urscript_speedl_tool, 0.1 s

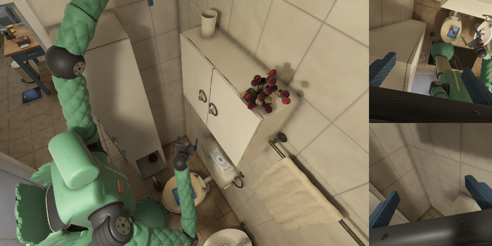R -20 1103 604, 19 35 92, 98 0 -20, 110. L -182 384 905, 0 100 0, 47 0 -88, 110. Camera 1990, -3 83 55, 100 4 0

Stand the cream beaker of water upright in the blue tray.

speedl(in_tool([0.279, -0.011, -0.082, -0.10, 0.10, 0.00]), a=5) # right
rq_move(0) # right
speedl(in_tool([0.003, -0.003, 0.001, 0.00, 0.00, 0.00]), a=5) # left
rq_move(0) # left
